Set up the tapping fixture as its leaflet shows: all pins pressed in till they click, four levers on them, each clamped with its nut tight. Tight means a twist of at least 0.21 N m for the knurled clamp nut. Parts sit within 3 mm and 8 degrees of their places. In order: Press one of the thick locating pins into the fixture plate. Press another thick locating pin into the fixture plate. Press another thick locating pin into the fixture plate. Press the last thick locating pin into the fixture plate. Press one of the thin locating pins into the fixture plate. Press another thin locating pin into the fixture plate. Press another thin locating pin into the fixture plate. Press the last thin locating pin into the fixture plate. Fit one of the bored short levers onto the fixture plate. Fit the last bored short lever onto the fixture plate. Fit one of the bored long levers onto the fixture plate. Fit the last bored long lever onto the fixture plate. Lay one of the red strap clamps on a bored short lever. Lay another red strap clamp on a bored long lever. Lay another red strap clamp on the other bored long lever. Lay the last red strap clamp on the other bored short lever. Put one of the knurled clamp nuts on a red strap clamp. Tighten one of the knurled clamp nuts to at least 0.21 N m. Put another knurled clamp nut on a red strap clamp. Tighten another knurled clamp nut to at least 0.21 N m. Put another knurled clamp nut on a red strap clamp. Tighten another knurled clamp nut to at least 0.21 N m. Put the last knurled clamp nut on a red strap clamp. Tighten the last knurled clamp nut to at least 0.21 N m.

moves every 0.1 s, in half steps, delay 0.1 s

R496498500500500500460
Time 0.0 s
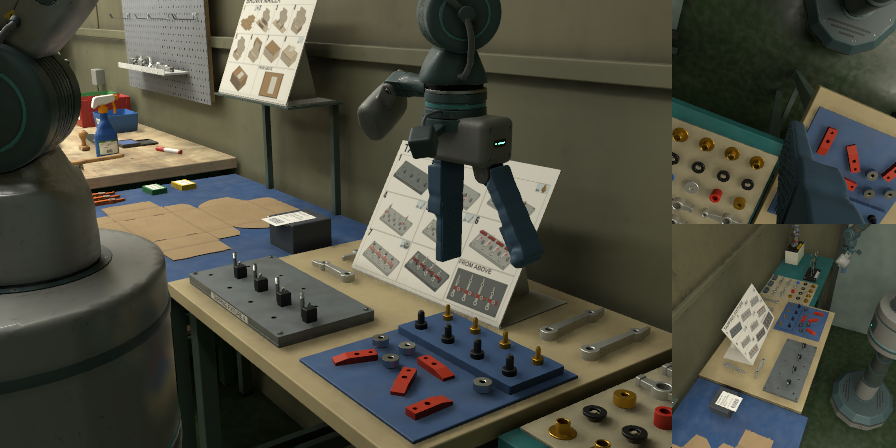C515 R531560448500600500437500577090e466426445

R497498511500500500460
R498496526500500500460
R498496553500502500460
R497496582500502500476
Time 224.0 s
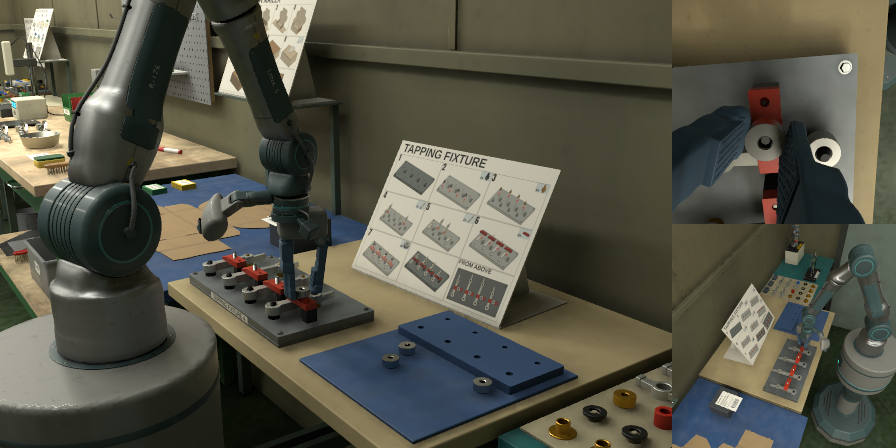C515 R479617568500600499400500490026e447471532

R502498513502622499500
R505498511502622499500
R509498509502622499500
R510498506501622497500
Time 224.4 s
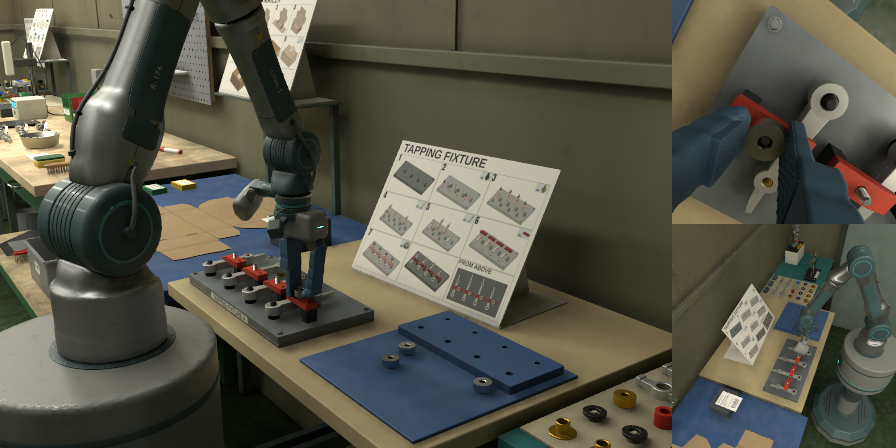C515 R480617571499600499430500571026e448471533

R511498503501622497500
R513498500501622497500
R513498498499622498500
R512498494499622498500
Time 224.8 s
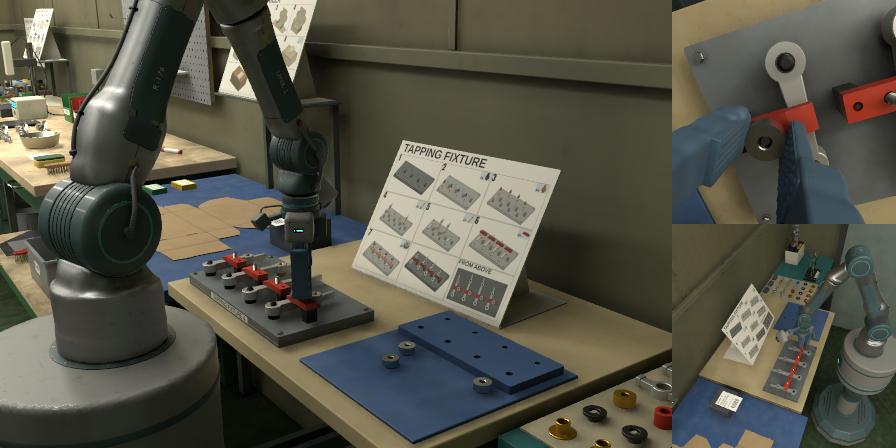C515 R483618572499600500512500599026e449472534

R512498492499624498500
R510498488497624499500
R506498486497622499500
R503498485497622499500
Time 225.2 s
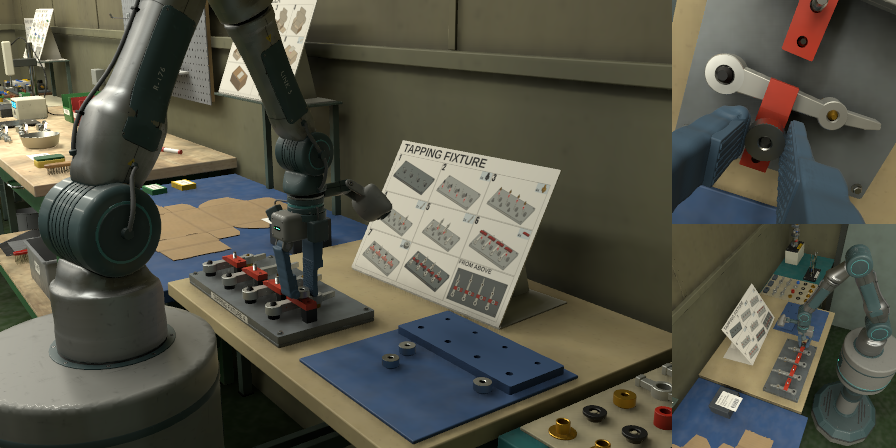C515 R485618570499600501585500552026e451472533

R501498484497622499500
R498498483496622500500
R494498485496614502510
R495498489498572501509
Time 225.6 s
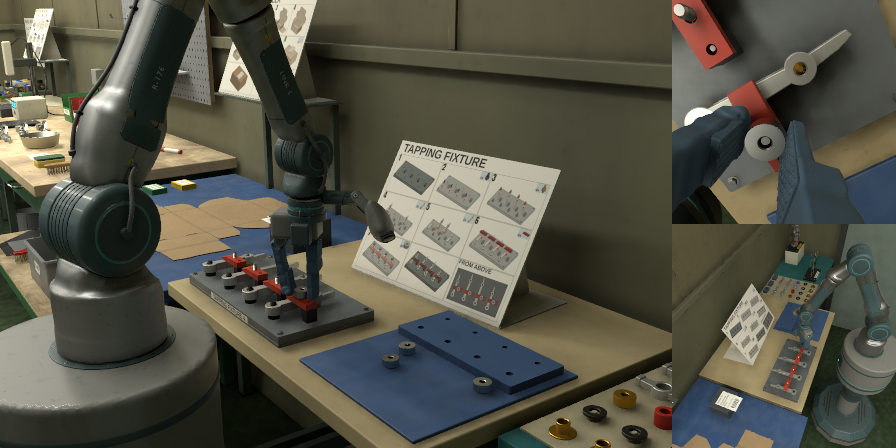C515 R485618567500600501594500467026e451472531

R497498495498528501500
hold
hold
hold
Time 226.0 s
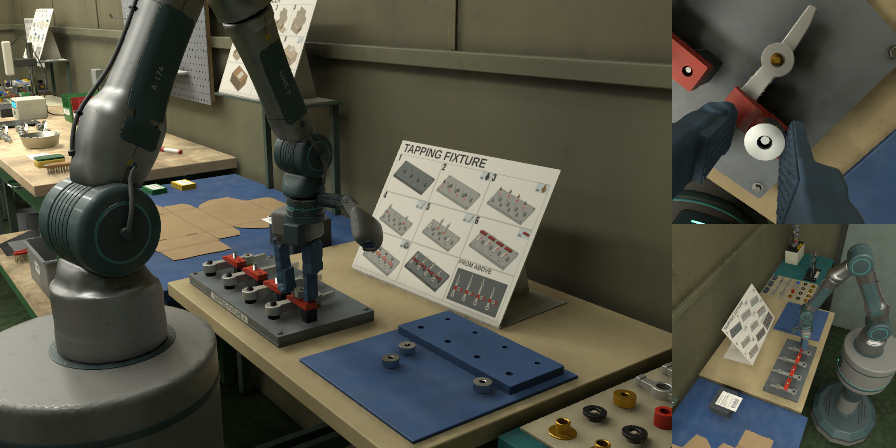C515 R485618566500600500584500446035e450472531

hold
R504496503500450500500
R506494508500402500500
R506494512500382500500
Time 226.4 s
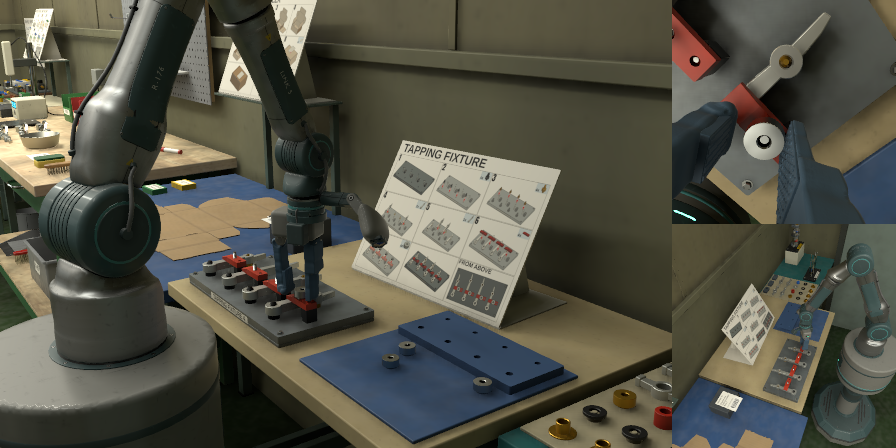C515 R486617567500600500595500468035e451472531

R501496515502380499500
R495498516503380501500
R489498514501380502500
R488498511500382500500
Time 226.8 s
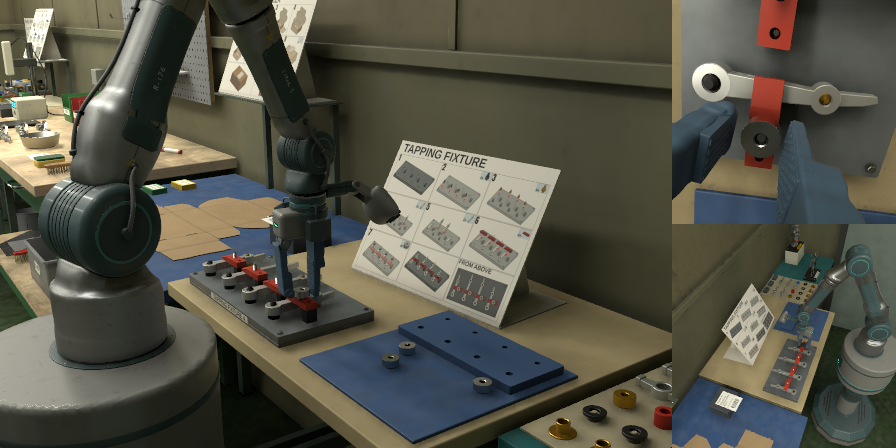C515 R486617571499600499579501561035e451472533

R486498507502382499500
R484498504503380501500
R483498502501380502500
R481498498501382502500
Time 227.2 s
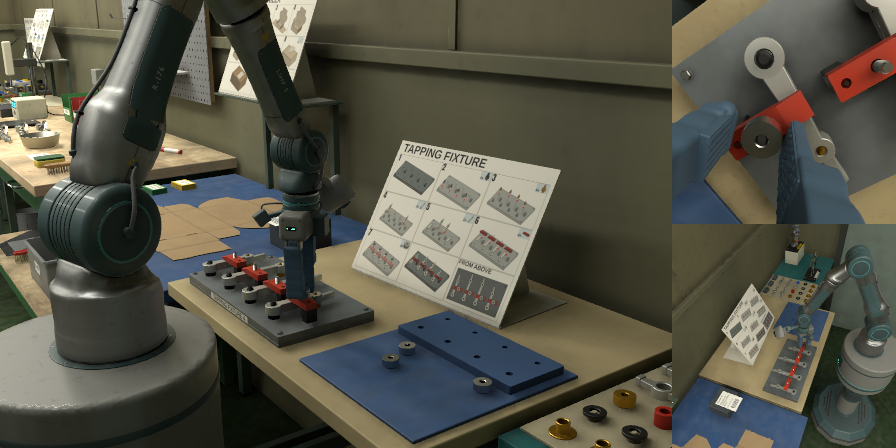C515 R483617572500600499504501600035e449472534

R482498496501382502500
R485496492501380502500
R487496488500380500500
R487498484500382500500
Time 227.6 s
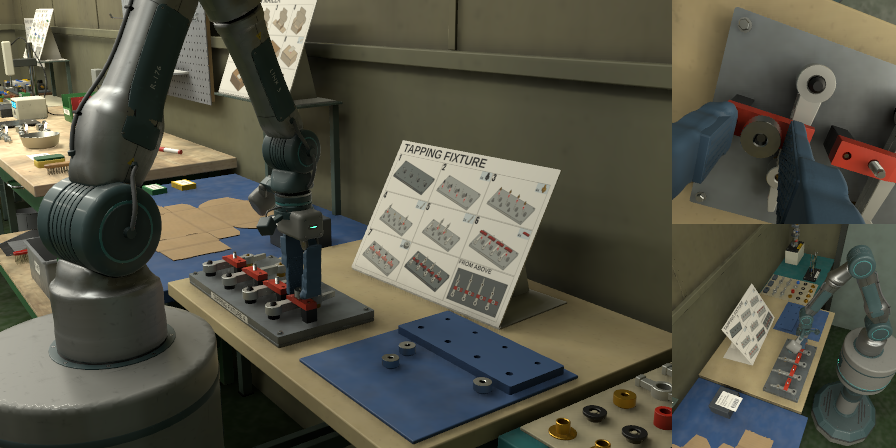C515 R480617571500600500434500575035e448471533

R489498483501382502500
R495498482501380502500
R500498482500380500500
R502498481500382500500
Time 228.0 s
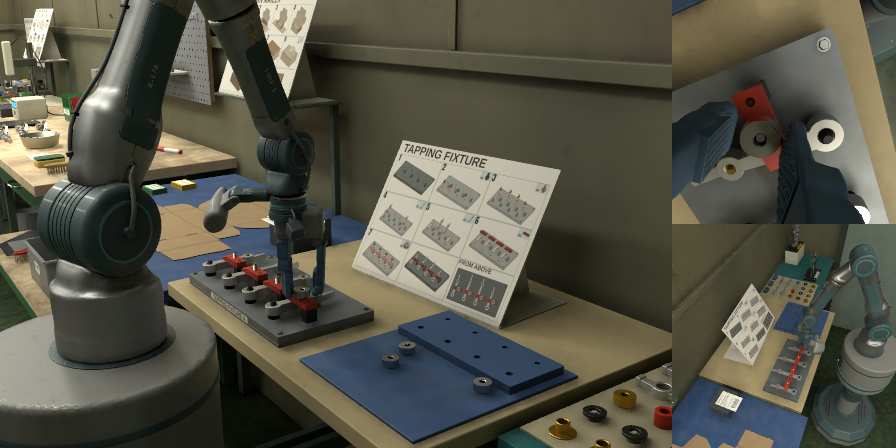C515 R478617568500600500400500497035e446470532

R504498482498382501500
R510498484498380501500
R512498487500380500500
R512500494500380500500
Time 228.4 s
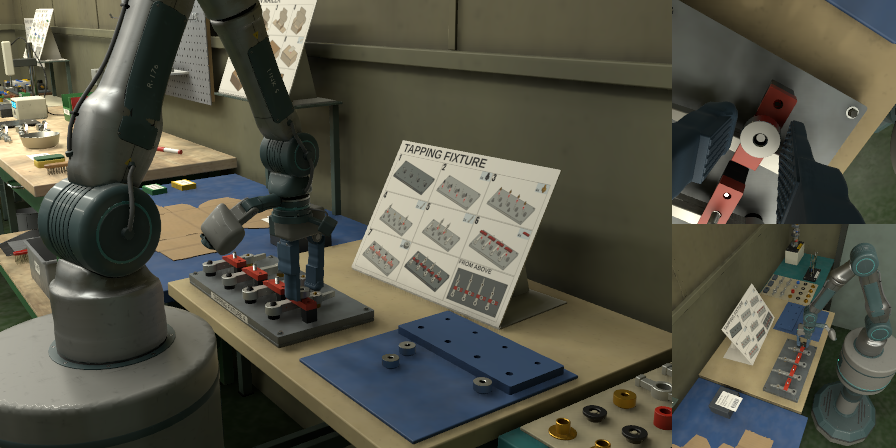C515 R480617565500600500438500422035e447470530

R514502497499388498465
R509502500499430498500
R502500499499474498500
hold
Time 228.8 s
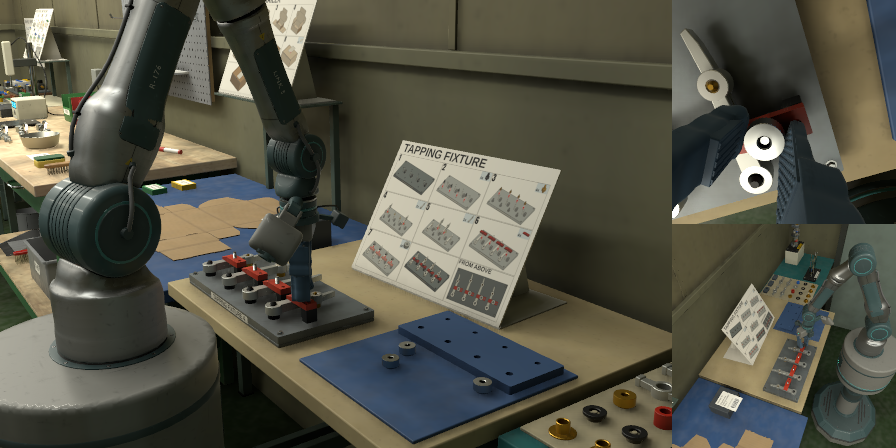C515 R482618565500600500497500400027e449471530

R498498496
hold
hold
R493498499500550500500
R487498502500598500500
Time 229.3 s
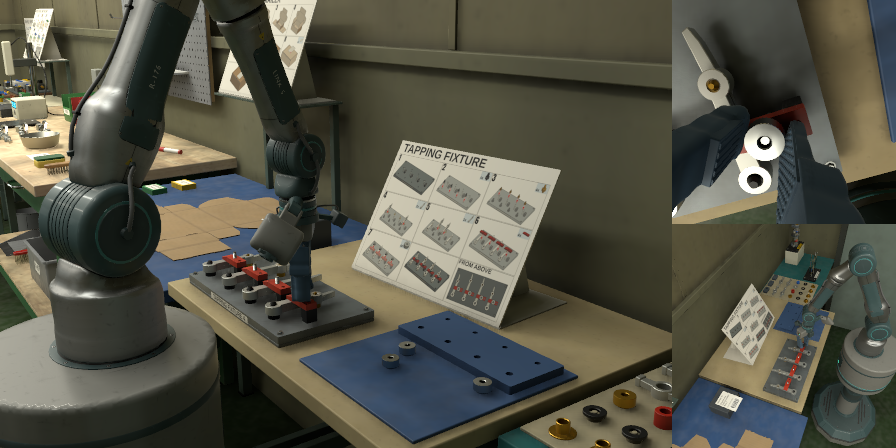C515 R482618565500600500494500400026e449471530

R487498505500618500500
R488498506503618501500
R489498510503620501500
R492498511503620501500
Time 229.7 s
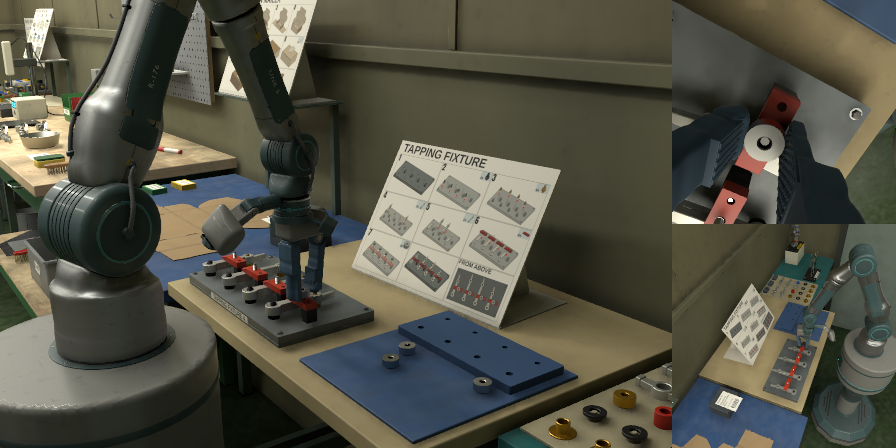C515 R480618566501600499421500439026e448471531

R495498512503620501500
R497498513502620499500
R502498513502620499500
R504498512502618499500
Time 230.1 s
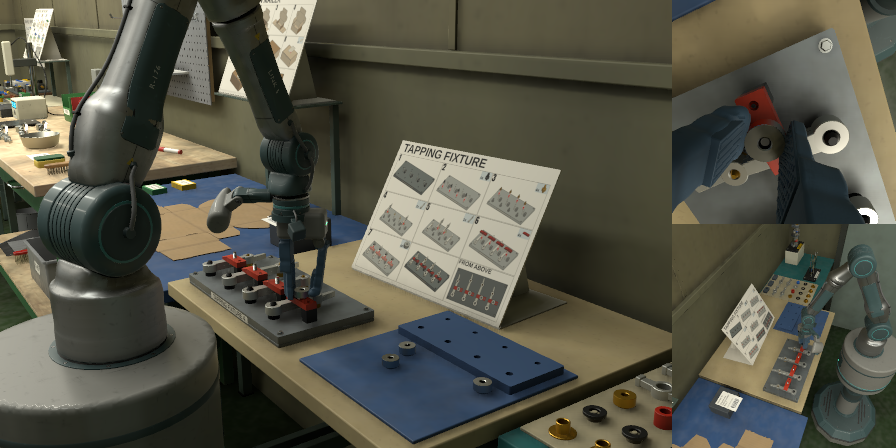C515 R479618569500600499402500522026e447471533

R507498510501618497500
R509498509501618497500
R512498505501618497500
R513498503501620497500
